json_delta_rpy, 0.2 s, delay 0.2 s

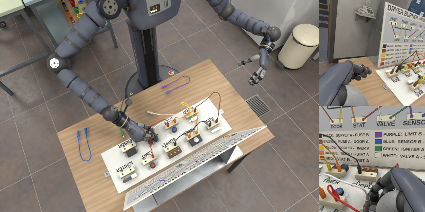R 538 -297 47, 15 67 -73, 99 -9 12, 2, tips 15 34 124, 16 59 126, 7 43 69, -10 40 60, -21 40 54. L 539 236 139, -15 -79 -59, -96 25 -9, 96, tips 15 12 123, 21 -106 124, 4 -106 125, -13 -107 122, -28 -104 102. Camera 941 -442 1131, -42 20 -89, 51 86 -4

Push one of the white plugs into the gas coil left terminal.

{"right": {"grip": 0.14, "thumb": {"thumb_x": 0.0, "thumb_y": -1.2, "thumb_z": 0.0}, "index": {"index_x": 0.4, "index_y": -1.1, "index_z": 0.7}, "middle": {"middle_x": 0.3, "middle_y": -0.2, "middle_z": 1.6}, "ring": {"ring_x": 0.1, "ring_y": -0.5, "ring_z": 2.1}}}
